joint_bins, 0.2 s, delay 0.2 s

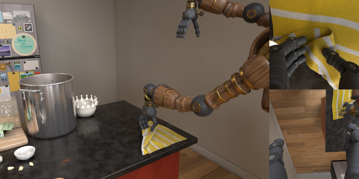R joints 112 -21 6 8 -116 -67, 666 15 1461, 0 0 -100, 0 100 0, 126, tips 0 -75 145, 23 74 147, 0 74 147, -23 74 147. L joints 41 6 52 5 -92 8, 680 301 933, 4 0 -100, -98 -21 -4, 31, tips 0 25 144, 23 -24 147, 0 -24 147, -23 -24 147. Torso joints 908. Camera -248 1030 1514, 79 -54 -28, -56 -83 0

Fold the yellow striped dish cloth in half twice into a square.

128 128 128 128 128 128 255 128 128 128 128 128 128 128 128 128 128 128 128 129 128 126 128 129 128 113 128 130 128 128 126 128 128 126 128 128 126 128 128
